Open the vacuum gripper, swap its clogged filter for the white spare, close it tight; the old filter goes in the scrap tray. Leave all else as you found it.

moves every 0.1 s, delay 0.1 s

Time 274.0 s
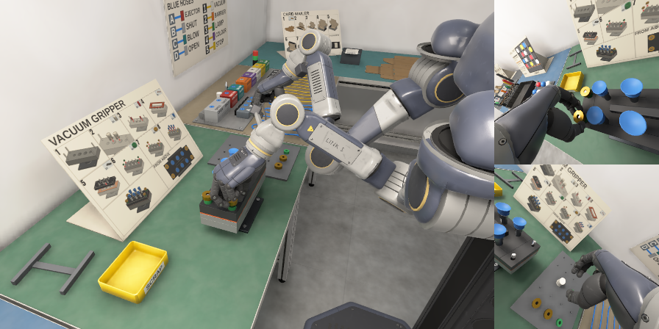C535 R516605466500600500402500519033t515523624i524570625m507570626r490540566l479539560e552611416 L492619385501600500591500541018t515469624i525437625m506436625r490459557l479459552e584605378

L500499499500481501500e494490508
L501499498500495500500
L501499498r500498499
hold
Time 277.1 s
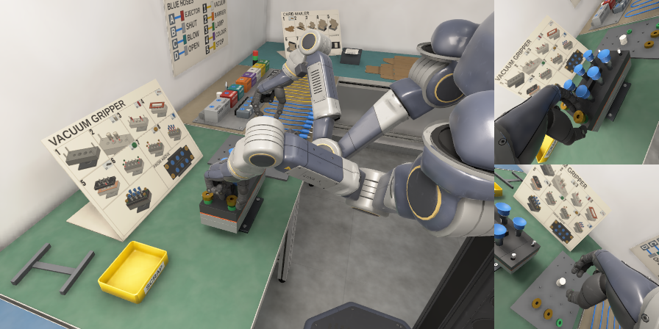C535 R516605466500600500402500519033t515523624i524570625m507570626r490540566l479539560e552611416 L492619385500600499565500424035t515478624i524428625m506428626r490459566l478461560e568608378

hold
L501501500t500496500i500504500m500505500
L500502501
Lt500496500i500504500m500506500
L501500499500497500500t500496500i500504500m500506500
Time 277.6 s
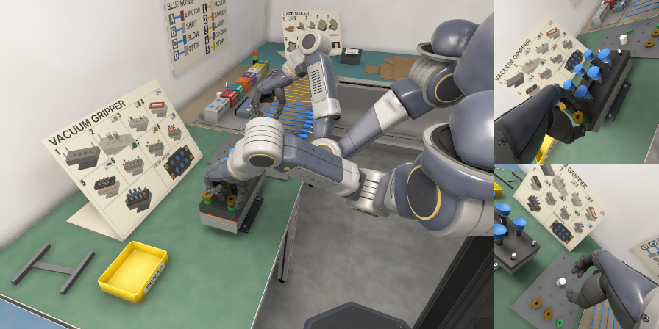C535 R516605466500600500402500519033t515523624i524570625m507570626r490540566l479539560e552611416 L492619385500600499565500424028t515475624i524432625m506432626r490459566l478461560e568609378

L501499499500479500500i500504500m500506500e520498500
L501499499500459500500t500496500i500504500m500506499
L502498500500450500500t500501500i500504500m500500499
L501498500500449501500i500505500
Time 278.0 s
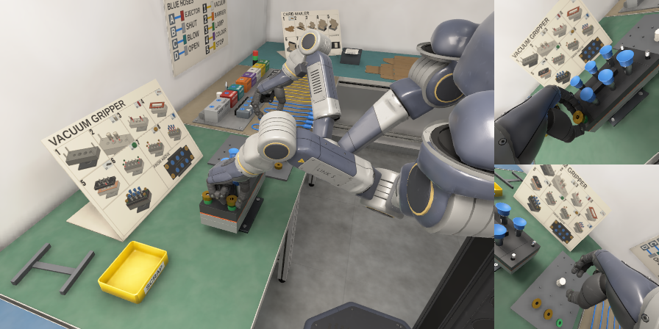C535 R516605466500600500402500519033t515523624i524570625m507570626r490540566l479539560e552611416 L492619385501600499590499456021t514473624i524436625m506437626r490459566l479461560e576608377

L501498500500449501500t501495499i499502499m500505498
L500498499500448500500t502486497i499504498m500509497r500500498l501499498
L500498499499448500500t502480494i498507497m500513496r500500497
L501498499499452501500t502481494i499508497r500500497l501500497e490481517
